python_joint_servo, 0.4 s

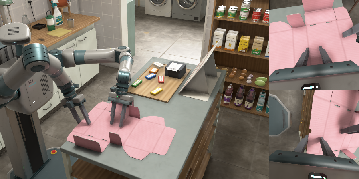R joints 133 4 -125 139 -100 52 40, 430 -24 8, 36 0 -93, 93 2 36, 55. L joints 91 33 -87 101 -79 69 -23, 608 28 19, 1 -45 -89, -100 -1 -1, 45. Torso joints 585. Base. Camera 1211 -1043 992, -35 77 -52, 91 41 -1
right.servo_j([2.324, 0.076, -2.174, 2.426, -1.747, 0.911, 0.700])
right.gripper.move(0.055)
left.servo_j([1.594, 0.571, -1.517, 1.764, -1.374, 1.197, -0.396])
left.gripper.move(0.045)
torso.move(0.585)
base.move(0.000, 0.000, 0.000)

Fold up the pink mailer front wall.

right.servo_j([2.342, 0.094, -2.174, 2.403, -1.706, 0.902, 0.640])
left.servo_j([1.582, 0.567, -1.527, 1.768, -1.383, 1.192, -0.393])
left.gripper.move(0.046)
torso.move(0.584)
